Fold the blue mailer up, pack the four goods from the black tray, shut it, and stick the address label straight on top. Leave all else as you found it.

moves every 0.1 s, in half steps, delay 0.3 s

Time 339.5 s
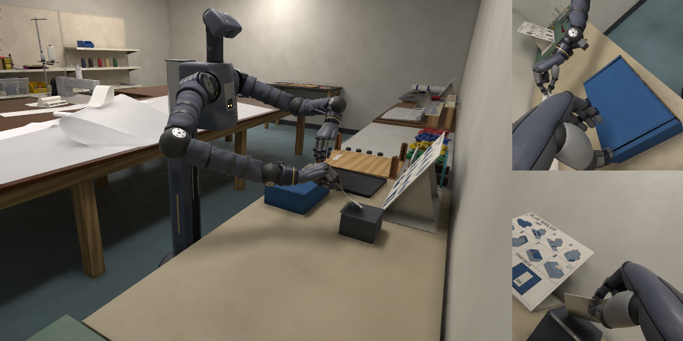C520 R572599500580560495560420496000t515543624i517554625m507545564r490543557l478542552e446566488 L572597573500600500552500585040t515480624i521426625m504426625r487425622l473423609e558562663

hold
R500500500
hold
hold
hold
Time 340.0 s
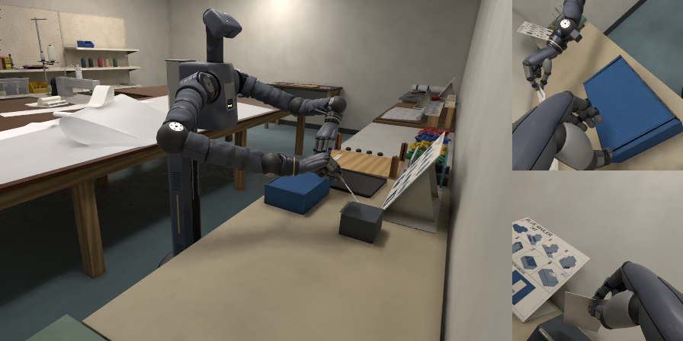C520 R572593500579560495560420496000t515542624i516554625m507545565r490542558l479542552e444561486 L572597573500600500552500585040t515480624i521426625m504426625r487425622l473423609e558562663

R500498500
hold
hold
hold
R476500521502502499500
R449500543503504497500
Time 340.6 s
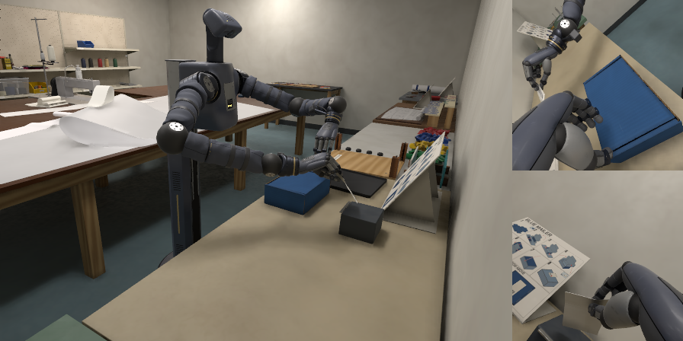C520 R572592500580560495560420496000t515542624i516554625m507545565r490542558l479542552e444561486 L572597573500600500552500585040t515480624i521426625m504426625r487425622l473423609e558562663

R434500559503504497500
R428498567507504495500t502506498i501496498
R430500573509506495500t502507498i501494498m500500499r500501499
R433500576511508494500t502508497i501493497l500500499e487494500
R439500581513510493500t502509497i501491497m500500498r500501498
